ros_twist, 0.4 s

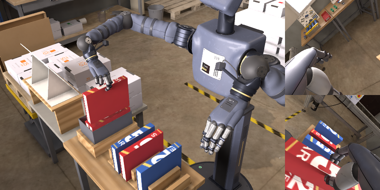R 506 -320 363, 0 1 -100, -3 100 1, 28, tips 15 26 124, 24 69 125, 7 69 125, -10 43 56, -22 42 51. L 513 372 525, 0 0 -100, -100 0 0, 96, tips 15 12 123, 21 -106 124, 4 -106 125, -13 -107 122, -28 -104 102. Camera 1057 779 1142, -47 -67 -57, -80 60 -6

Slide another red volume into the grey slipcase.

right_twist: {linear: {x: 0.004, y: -0.173, z: -0.003}, angular: {x: 0.00, y: 0.00, z: 0.00}}
right_gripper: {position: 0.013}
right_thumb: {thumb_x: 0.000, thumb_y: 0.000, thumb_z: 0.000}
right_index: {index_x: 0.000, index_y: 0.000, index_z: 0.000}
right_middle: {middle_x: 0.000, middle_y: 0.000, middle_z: 0.000}
right_ring: {ring_x: 0.000, ring_y: 0.000, ring_z: 0.000}
right_little: {little_x: 0.000, little_y: 0.000, little_z: 0.000}
left_twist: {linear: {x: 0.000, y: 0.000, z: 0.000}, angular: {x: 0.00, y: 0.00, z: 0.00}}
left_gripper: {position: 0.096}
left_thumb: {thumb_x: 0.000, thumb_y: 0.000, thumb_z: 0.000}
left_index: {index_x: 0.000, index_y: 0.000, index_z: 0.000}
left_middle: {middle_x: 0.000, middle_y: 0.000, middle_z: 0.000}
left_ring: {ring_x: 0.000, ring_y: 0.000, ring_z: 0.000}
left_little: {little_x: 0.000, little_y: 0.000, little_z: 0.000}
